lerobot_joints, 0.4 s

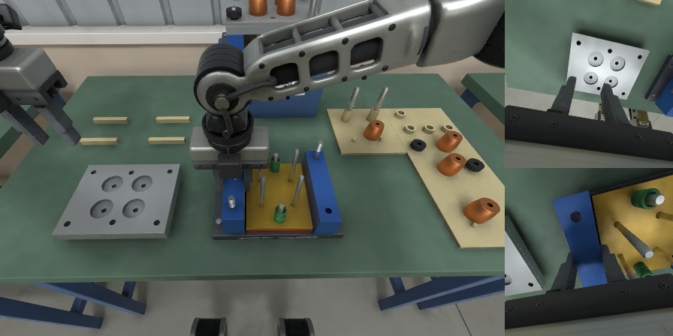R joints 100 8 -106 102 -83 73 91, 356 33 65, 0 0 -100, 2 -100 0, 36. L joints 131 68 -123 118 -75 88 45, 370 300 173, 0 0 -100, 0 -100 0, 39. Torso joints 382. Base. Head 0 52. Camera 116 0 420, 62 0 -79, 0 -100 0
{"right_j1.pos": 99.9, "right_j2.pos": 8.0, "right_j3.pos": -106.3, "right_j4.pos": 102.1, "right_j5.pos": -83.3, "right_j6.pos": 73.3, "right_j7.pos": 90.8, "right_grip.pos": 32, "left_j1.pos": 131.4, "left_j2.pos": 67.7, "left_j3.pos": -123.3, "left_j4.pos": 117.8, "left_j5.pos": -74.5, "left_j6.pos": 88.4, "left_j7.pos": 45.4, "left_grip.pos": 36, "t1.pos": 382.2, "forward.pos": 0.0, "left.pos": 0.0, "turn_left.pos": 0.0, "pan.pos": 0.1, "tilt.pos": 52.0}

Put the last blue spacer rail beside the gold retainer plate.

{"right_j1.pos": 99.1, "right_j2.pos": 7.8, "right_j3.pos": -107.1, "right_j4.pos": 102.0, "right_j5.pos": -84.3, "right_j6.pos": 72.7, "right_j7.pos": 91.0, "right_grip.pos": 23, "left_j1.pos": 131.5, "left_j2.pos": 67.7, "left_j3.pos": -123.3, "left_j4.pos": 117.9, "left_j5.pos": -74.6, "left_j6.pos": 88.3, "left_j7.pos": 45.4, "left_grip.pos": 36, "t1.pos": 382.5, "forward.pos": 0.0, "left.pos": 0.0, "turn_left.pos": 0.0, "pan.pos": 0.0, "tilt.pos": 51.9}
